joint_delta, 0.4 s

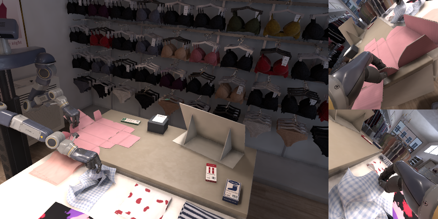R joints 13 83 -118 34 97 -8 12, 803 -121 72, 39 11 -91, 87 28 41, 0, tips 18 44 122, 24 53 125, 6 54 125, -10 43 55, -22 42 50. L joints 34 -26 -44 137 -21 -71 2, 357 147 51, 13 1 -99, -99 -5 -13, 0, tips 14 -41 124, 22 -53 126, 6 -53 125, -10 -43 56, -22 -41 51. Torso joints 596. Base. Camera 1460 -783 820, -40 82 -41, 88 46 7

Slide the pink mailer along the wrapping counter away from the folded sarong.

R522445602473538490340500t498507498i499496499m500496497r500499500l500500500 L500500500499499501501500t504474488i496520490m499514492r500500500l500500500 B500500500
